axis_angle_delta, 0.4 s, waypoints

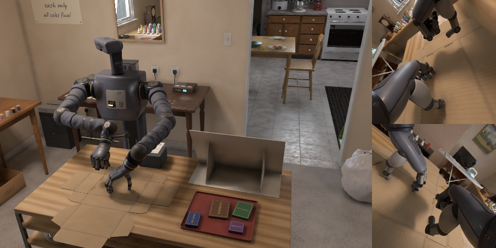R 609 118 51, 21 -1 -98, 97 -7 21, 9, tips 16 19 106, 20 42 63, 6 44 74, -10 41 66, -21 39 59. L 670 225 17, 1 0 -100, -20 98 0, 66, tips 14 -6 124, 21 -90 125, 4 -83 125, -12 -86 122, -27 -88 109. Base. Camera 1845 807 945, -88 -20 -43, -21 98 -3

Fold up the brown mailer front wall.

right position: -3.5 -0.4 2.0; rotation: -0.03 1.00 -0.02 4.1; gripper: 0.8; thumb: 0.0 0.0 0.0; index: 0.0 0.0 0.0; middle: 0.0 -0.1 0.0; ring: 0.0 -0.1 0.0; little: 0.0 0.0 0.0
left position: 0.0 0.4 -2.9; rotation: 0.20 0.94 -0.29 0.9; gripper: 5.1; thumb: 0.1 -0.8 0.1; index: 0.0 0.6 0.0; middle: 0.0 -0.1 0.1; ring: 0.0 0.0 0.0; little: 0.0 0.0 0.0
base: 0.0 0.0 0.0
